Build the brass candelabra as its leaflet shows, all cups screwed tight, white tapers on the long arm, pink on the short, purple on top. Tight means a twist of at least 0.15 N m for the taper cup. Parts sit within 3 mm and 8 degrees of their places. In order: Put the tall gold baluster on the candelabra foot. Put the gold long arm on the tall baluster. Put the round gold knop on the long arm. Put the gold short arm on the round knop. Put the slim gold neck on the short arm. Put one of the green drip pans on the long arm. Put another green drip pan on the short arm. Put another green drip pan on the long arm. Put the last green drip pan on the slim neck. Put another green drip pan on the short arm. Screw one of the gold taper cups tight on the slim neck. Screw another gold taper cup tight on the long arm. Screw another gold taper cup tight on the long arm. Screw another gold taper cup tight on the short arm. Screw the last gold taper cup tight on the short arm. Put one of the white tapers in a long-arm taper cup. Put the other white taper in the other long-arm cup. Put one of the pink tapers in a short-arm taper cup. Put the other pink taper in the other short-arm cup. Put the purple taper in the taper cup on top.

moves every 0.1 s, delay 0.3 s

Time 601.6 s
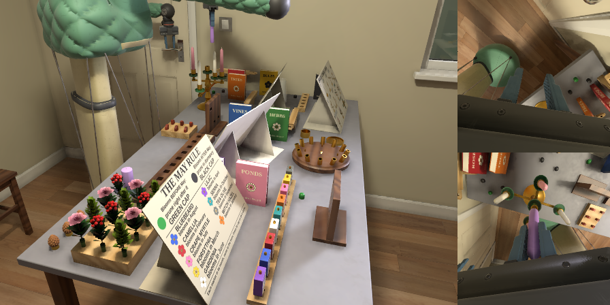C528 R474577746500600500523500403016e546539644 L408616821501600500596499527036e286556854

R498529497
R499518498
R499509498
hold
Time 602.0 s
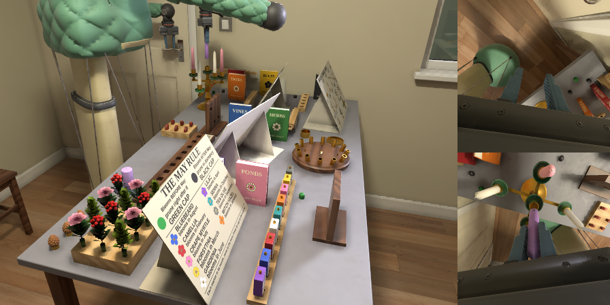C528 R470596746500600500523500403016e544548644 L408616821501600500596499527036e286556854

hold
hold
hold
R501499498
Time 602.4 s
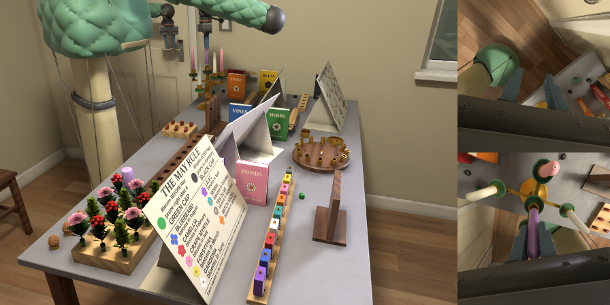C528 R470600746500600500523500403016e544549643 L408616821501600500596499527036e286556854

hold
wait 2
R501501499
R502504499
R502506498
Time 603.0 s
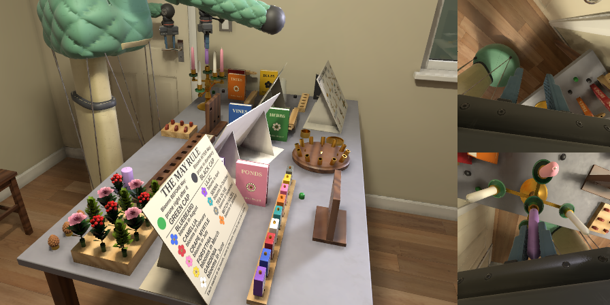C528 R470600745500600500523500403016e544549643 L408616821501600500596499527036e286556854

R500506498
R500506498
R499505498
R500504498
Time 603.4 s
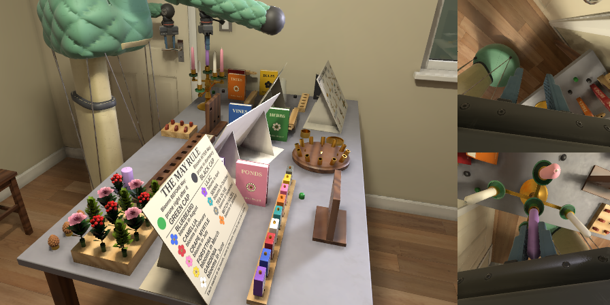C528 R471602746500600500523500403016e543550642 L408616821501600500596499527036e286556854

R500503499
hold
R500500498
hold
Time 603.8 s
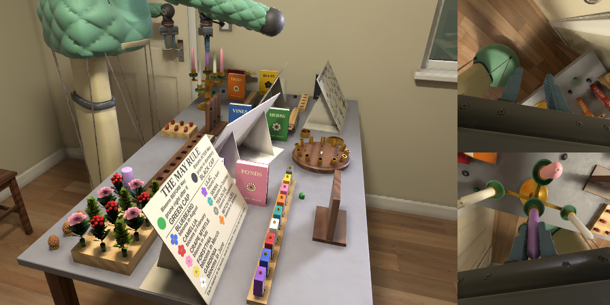C528 R471605745500600500523500403016e543551642 L408616821501600500596499527036e286556854

hold
R500505498
R500511498
R500512498
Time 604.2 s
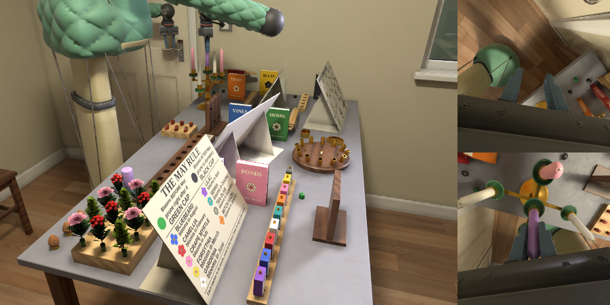C528 R471605745500600500523500403016e543551642 L408616821501600500596499527036e286556854

R499508498500500500515
hold
hold
hold
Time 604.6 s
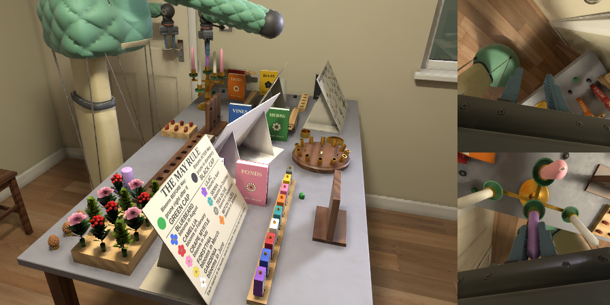C528 R471609745500600501523501403018e542553641 L408616821501600500596499527036e286556854

R500497498
R501487499
R503477500
R510472505
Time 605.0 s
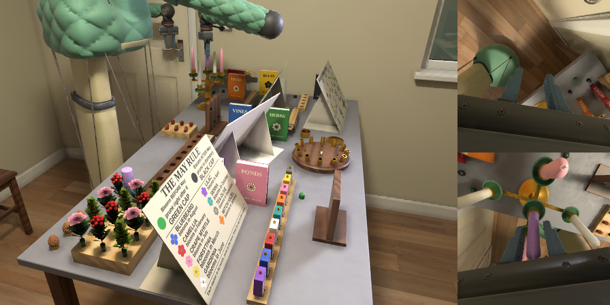C528 R470610745500600500523500403031e542554641 L408616821501600500596499527036e286556854

R520473512
R534483521
R544494527
R553500531
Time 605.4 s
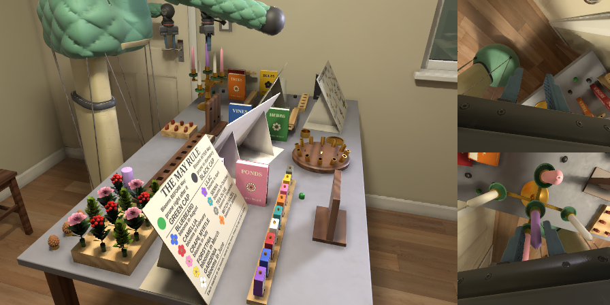C528 R475600748500600501523501403031e544548642 L408616821501600500596499527036e286556854

R553502529e502492510
R551503529500500499500
R547502527
R540502524
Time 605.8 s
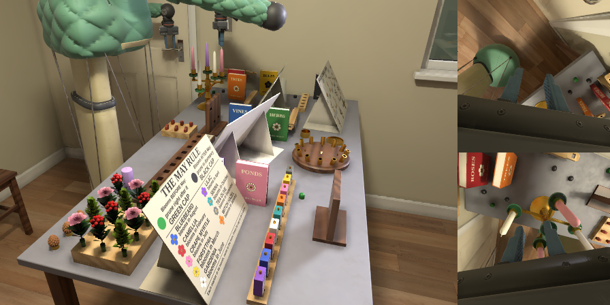C528 R492599759499600500523500403031e545546643 L408616821501600500596499527036e286556854

R532502519
R523501514
R516500508
R508499503
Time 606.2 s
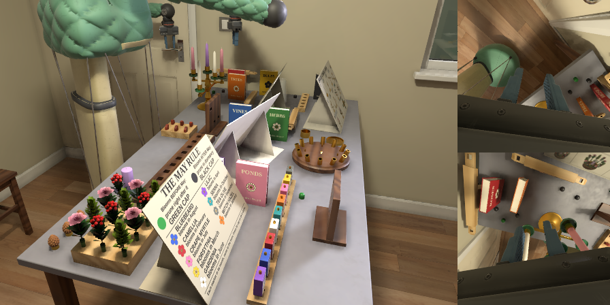C528 R511600770500600499523500403031e545543648 L408616821501600500596499527036e286556854

hold
hold
hold
hold
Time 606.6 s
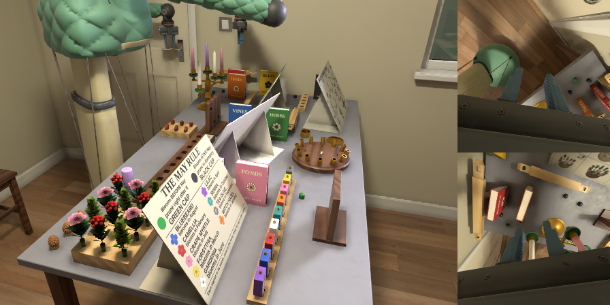C528 R517601774500600500523500403031e545543650 L408616821501600500596499527036e286556854

hold
hold
hold
hold
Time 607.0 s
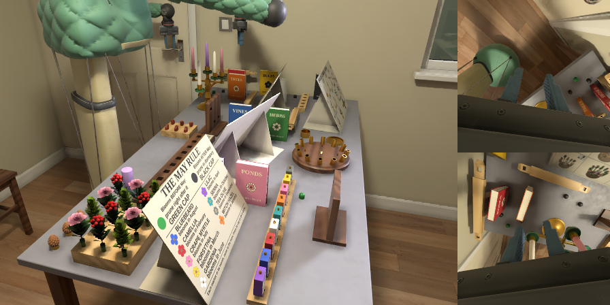C528 R517601774500600500523500403031e545543650 L408616821501600500596499527036e286556854

hold
hold
hold
hold
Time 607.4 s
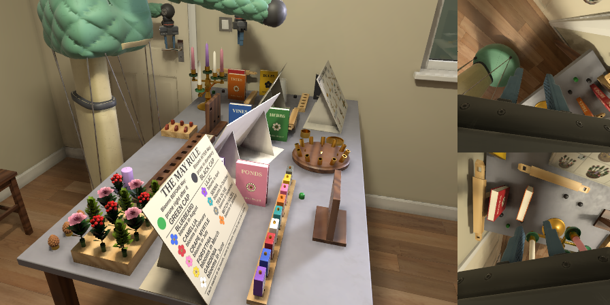C528 R517601774500600500523500403031e545543650 L408616821501600500596499527036e286556854

done
